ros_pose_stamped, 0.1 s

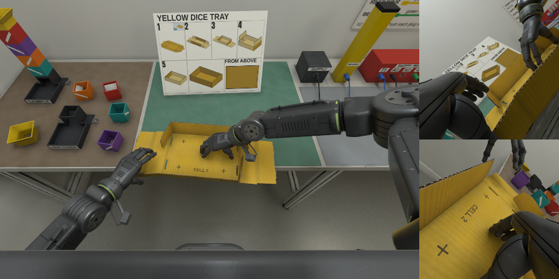R 443 -27 813, 1 2 -100, 10 100 2, 81, tips 13 -11 103, 17 88 105, 3 90 105, -10 90 102, -24 88 86. L 378 194 858, 50 -25 -83, -73 38 -56, 81, tips 13 11 103, 18 -89 104, 4 -90 106, -11 -90 102, -24 -88 86. Base. Head 0 57. Camera 121 0 1425, 54 0 -84, 0 -100 0
right_pose: {position: {x: 0.4430, y: -0.0266, z: 0.8133}, orientation: {x: 0.049, y: 0.999, z: 0.009, w: 0.002}}
right_gripper: {position: 0.0806}
right_thumb: {thumb_x: 0.0126, thumb_y: -0.0107, thumb_z: 0.1030}
right_index: {index_x: 0.0174, index_y: 0.0878, index_z: 0.1047}
right_middle: {middle_x: 0.0033, middle_y: 0.0897, middle_z: 0.1049}
right_ring: {ring_x: -0.0103, ring_y: 0.0896, ring_z: 0.1022}
right_little: {little_x: -0.0239, little_y: 0.0881, little_z: 0.0856}
left_pose: {position: {x: 0.3780, y: 0.1936, z: 0.8581}, orientation: {x: -0.497, y: 0.817, z: -0.248, w: 0.155}}
left_gripper: {position: 0.0806}
left_thumb: {thumb_x: 0.0126, thumb_y: 0.0106, thumb_z: 0.1032}
left_index: {index_x: 0.0177, index_y: -0.0890, index_z: 0.1039}
left_middle: {middle_x: 0.0037, middle_y: -0.0896, middle_z: 0.1056}
left_ring: {ring_x: -0.0105, ring_y: -0.0900, ring_z: 0.1021}
left_little: {little_x: -0.0237, little_y: -0.0879, little_z: 0.0857}
base: {forward: 0.0000, left: 0.0000, turn_left: 0.000}
head: {pan: -0.001, tilt: 1.001}

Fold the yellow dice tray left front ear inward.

right_pose: {position: {x: 0.4428, y: -0.0274, z: 0.8095}, orientation: {x: 0.048, y: 0.999, z: 0.001, w: 0.000}}
right_thumb: {thumb_x: 0.0133, thumb_y: -0.0104, thumb_z: 0.1030}
right_index: {index_x: 0.0174, index_y: 0.0894, index_z: 0.1045}
right_middle: {middle_x: 0.0025, middle_y: 0.0885, middle_z: 0.1058}
right_ring: {ring_x: -0.0104, ring_y: 0.0897, ring_z: 0.1021}
right_little: {little_x: -0.0233, little_y: 0.0881, little_z: 0.0854}
left_pose: {position: {x: 0.3889, y: 0.1958, z: 0.8575}, orientation: {x: -0.497, y: 0.817, z: -0.248, w: 0.154}}
left_gripper: {position: 0.0801}
left_thumb: {thumb_x: 0.0130, thumb_y: 0.0110, thumb_z: 0.1027}
left_index: {index_x: 0.0177, index_y: -0.0898, index_z: 0.1037}
left_middle: {middle_x: 0.0034, middle_y: -0.0890, middle_z: 0.1056}
left_ring: {ring_x: -0.0106, ring_y: -0.0901, ring_z: 0.1021}
base: {forward: 0.0001, left: 0.0000, turn_left: 0.000}
head: {pan: 0.000, tilt: 1.001}
